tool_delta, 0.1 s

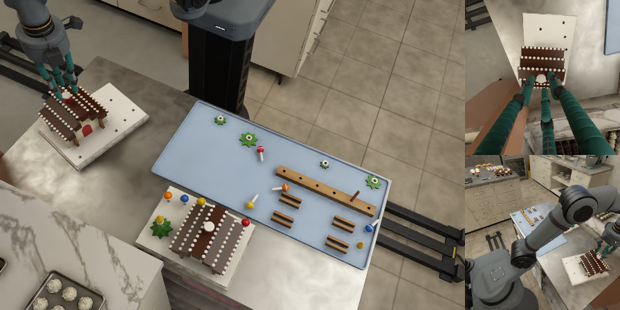R -373 812 681, -1 100 1, 100 1 6, 34. Base. Camera 1008, 7 85 52, 100 -8 0

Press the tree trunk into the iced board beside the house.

R493530486500500500500
